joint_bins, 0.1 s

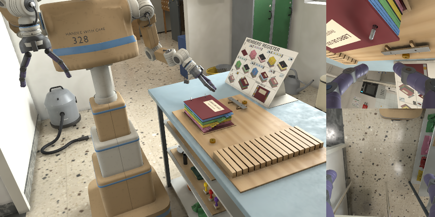R joints 126 7 -126 61 -84 45 44, 470 -218 394, 0 0 -100, 0 100 0, 126, tips 0 -74 146, 0 74 147. L joints -29 11 17 125 15 -57 -50, 305 514 118, 58 47 -66, -77 59 -25, 36, tips 0 27 146, 0 -26 147. Torso joints 653. Base. Camera 1420 -111 679, -85 26 -46, 34 93 -10

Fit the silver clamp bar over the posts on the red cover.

128 128 128 128 128 128 128 255 128 128 128 128 128 128 143 129 140 118 107 109 120 72 128 128 128 128 128 128 128 128 128 128
